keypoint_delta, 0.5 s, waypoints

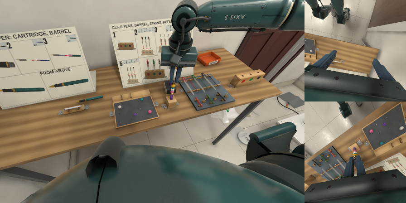R 85 315 370, 0 100 0, -100 0 5, 9. L -428 189 93, 0 100 0, -96 0 -28, 110. Base. Head -16 51. Camera 477, 0 77 63, 100 0 0

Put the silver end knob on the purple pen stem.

R500502499491499501509499500 B500500500
